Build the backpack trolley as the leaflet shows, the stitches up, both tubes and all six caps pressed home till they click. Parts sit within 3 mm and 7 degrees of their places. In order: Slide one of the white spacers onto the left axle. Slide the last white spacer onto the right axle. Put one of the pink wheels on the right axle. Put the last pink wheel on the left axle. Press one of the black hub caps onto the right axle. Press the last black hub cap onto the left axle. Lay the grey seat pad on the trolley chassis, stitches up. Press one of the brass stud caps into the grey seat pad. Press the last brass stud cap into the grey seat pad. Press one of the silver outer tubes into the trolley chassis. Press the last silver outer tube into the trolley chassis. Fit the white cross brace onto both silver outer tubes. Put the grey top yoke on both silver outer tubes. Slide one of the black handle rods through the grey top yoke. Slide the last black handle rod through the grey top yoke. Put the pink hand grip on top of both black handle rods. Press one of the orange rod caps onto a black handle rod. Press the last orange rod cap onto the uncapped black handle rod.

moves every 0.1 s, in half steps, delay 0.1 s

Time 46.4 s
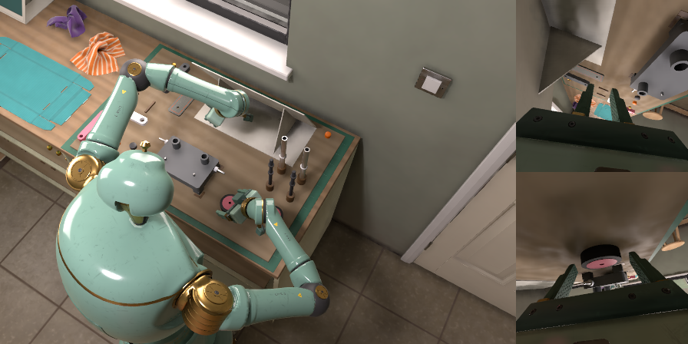C561 R477857418447571546433499426094e539818326 L464818483460580545448521417030e415759472

hold
hold
R498500499500500500460
R498500499500500500460
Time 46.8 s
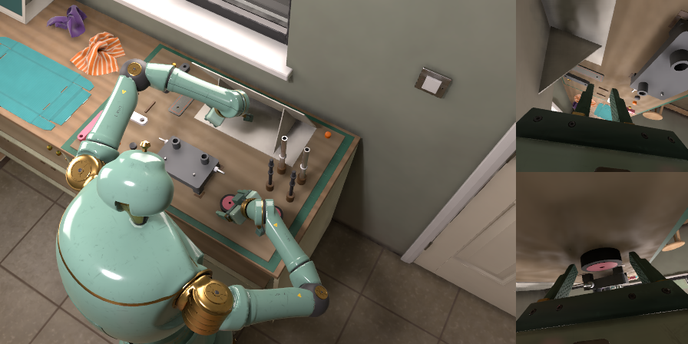C561 R477858418447571546433499426089e539818326 L464818483460580545448521417030e415759472

R501500498500500500460
R501498498500500500490
R500494500500500500490
R498486499500500500490
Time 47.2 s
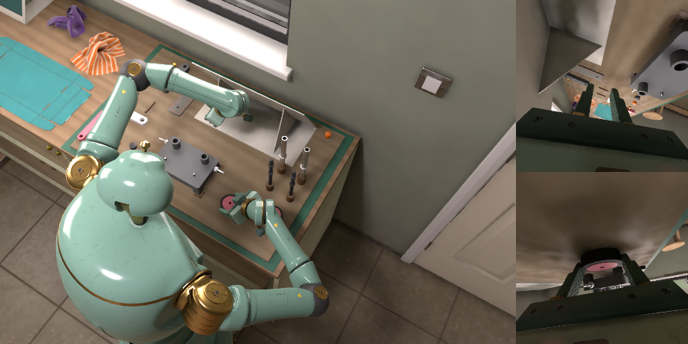C561 R477858417447571546433499426067e539818326 L464818483460580545448521417030e415759472

R498472499
R500458500
R500456500
R498464499
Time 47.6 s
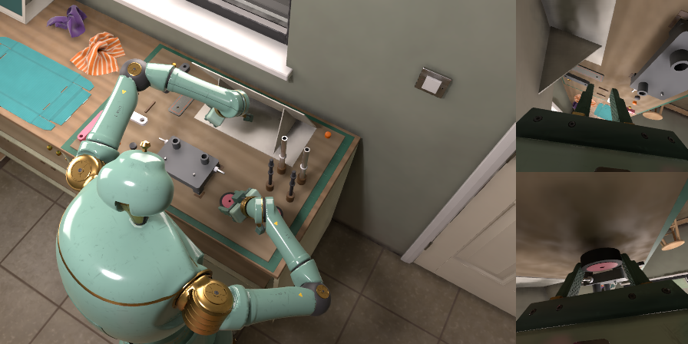C561 R477852418448571547433499426067e540815327 L464818483460580545448521417030e415759472

R500478500
hold
hold
hold
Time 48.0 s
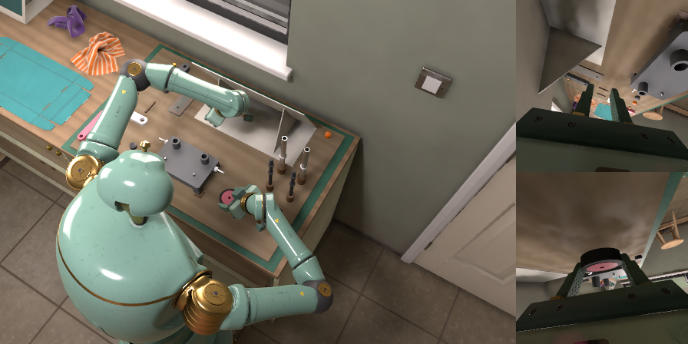C561 R477848418447571546433499426067e541813327 L464818483460580545448521417030e415759472

R499494497495510506500
R499488497484522515500
R500480500472538527500
R499476502464548534500
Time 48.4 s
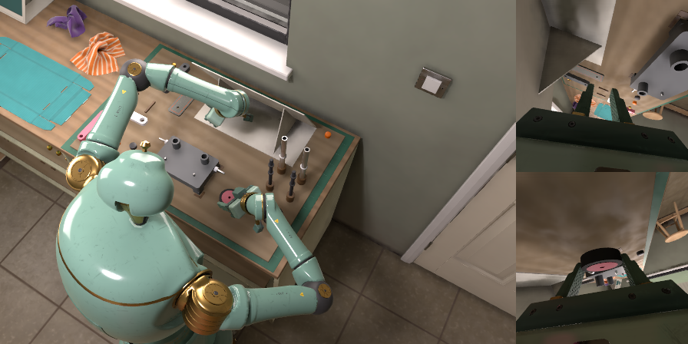C561 R477846418447571547423484438067e541814327 L464818483460580545448521417030e415759472

R500474500461554537500
R500476500461554537500
R497480505460554539500
R497484512460554539500
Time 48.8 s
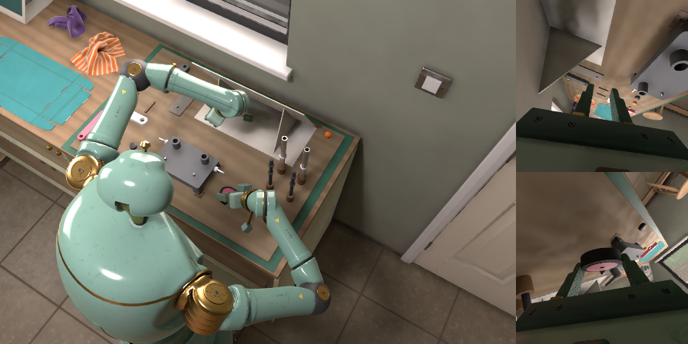C561 R478842418447570547416453474067e540816327 L464818483460580545448521417030e415759472

R497490516459554536500
R498494519462552535500
R497496521464548534500
R497498521468544531500
